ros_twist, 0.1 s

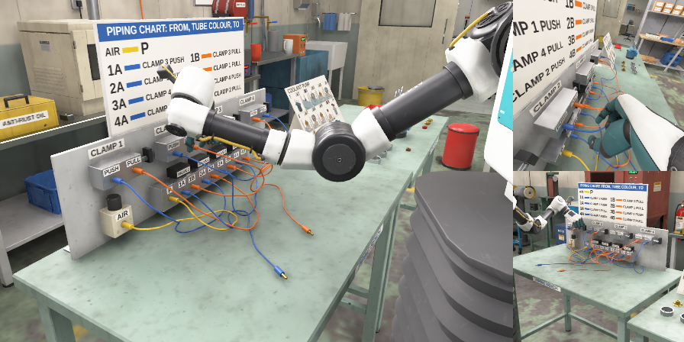R 604 -373 212, 40 -23 -89, -49 -87 0, 14, tips 15 26 124, 15 67 125, 7 44 74, -10 40 66, -21 39 60. Base. Camera 353 537 528, 10 -92 -38, -99 -11 1

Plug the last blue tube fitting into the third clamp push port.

twist: {linear: {x: -0.007, y: 0.004, z: 0.003}, angular: {x: 0.00, y: 0.00, z: 0.00}}
gripper: {position: 0.014}
thumb: {thumb_x: 0.000, thumb_y: 0.000, thumb_z: 0.000}
index: {index_x: 0.000, index_y: 0.000, index_z: 0.000}
middle: {middle_x: 0.000, middle_y: 0.000, middle_z: 0.000}
ring: {ring_x: 0.000, ring_y: 0.000, ring_z: 0.000}
little: {little_x: 0.000, little_y: 0.000, little_z: 0.000}
cmd_vel: {linear: {x: 0.000, y: 0.000}, angular: {z: 0.00}}
